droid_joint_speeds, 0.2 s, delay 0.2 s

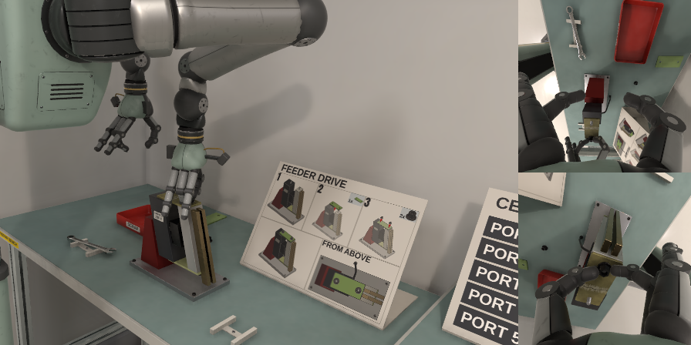R joints 98 23 -116 129 -68 -9 -17, 349 -94 209, 1 0 -100, -87 -50 0, 15, tips 0 -17 129, 23 87 141, 0 15 131, -23 88 141. L joints 113 36 -118 138 -67 2 12, 360 153 287, 0 -1 -100, 100 7 0, 53, tips 0 36 133, 23 -103 129, 0 -35 135, -23 -103 129. Torso joints 847. Base. Camera -307 -938 598, 70 66 -28, 70 -71 6

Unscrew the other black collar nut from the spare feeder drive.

[0.05, 0.00, -0.11, 0.01, 0.12, -0.03, -1.97, 1.00, 0.000, 0.000, 0.000, 0.000, 0.005, -0.004, 0.000, 0.000, 0.000, 0.000, 0.000, 0.000, -0.03, -0.01, -0.01, -0.01, 0.01, -0.03, 0.00, 0.57, 0.000, 0.000, 0.000, 0.000, 0.000, 0.000, 0.000, 0.000, 0.000, 0.000, 0.000, 0.000, 0.012, 0.000, 0.000, 0.00]
